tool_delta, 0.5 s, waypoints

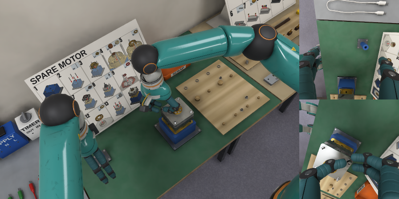R -31 648 398, 10 99 -1, -91 10 40, 9, tips 0 -14 130, 12 12 130, -12 12 131. L -217 607 237, 0 100 0, -57 0 82, 126, tips 0 76 146, 12 -74 147, -12 -74 147. Base. Camera 778, -9 82 56, 99 11 0

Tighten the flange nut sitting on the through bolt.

R500500500500500502491t500507500i500493501m500492500 L500500500500500500499t500500500i500500500m500500500
